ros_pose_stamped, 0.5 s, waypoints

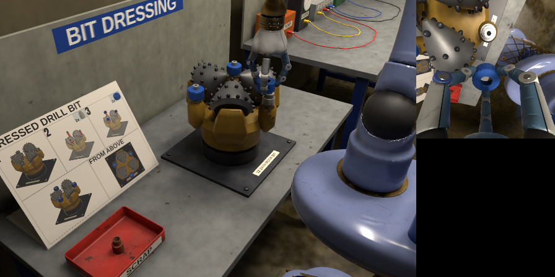R 371 -65 328, 0 1 -100, -96 27 0, 41, tips 0 -28 147, 25 15 146, -25 15 147. Base. Camera 65 785 758, 41 -72 -56, -87 -49 0
pose: {position: {x: 0.3708, y: -0.0654, z: 0.3275}, orientation: {x: -0.604, y: 0.797, z: 0.002, w: 0.002}}
gripper: {position: 0.0415}
thumb: {thumb_x: 0.0000, thumb_y: -0.0276, thumb_z: 0.1466}
index: {index_x: 0.0249, index_y: 0.0150, index_z: 0.1462}
middle: {middle_x: -0.0252, middle_y: 0.0153, middle_z: 0.1466}
base: {forward: 0.0000, left: 0.0000, turn_left: 0.000}

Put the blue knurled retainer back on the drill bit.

pose: {position: {x: 0.3836, y: -0.1381, z: 0.3019}, orientation: {x: -0.547, y: 0.837, z: -0.001, w: -0.001}}
gripper: {position: 0.0266}
thumb: {thumb_x: 0.0000, thumb_y: -0.0113, thumb_z: 0.1400}
index: {index_x: 0.0060, index_y: 0.0040, index_z: 0.1378}
middle: {middle_x: -0.0053, middle_y: 0.0025, middle_z: 0.1378}
base: {forward: 0.0000, left: 0.0001, turn_left: 0.000}
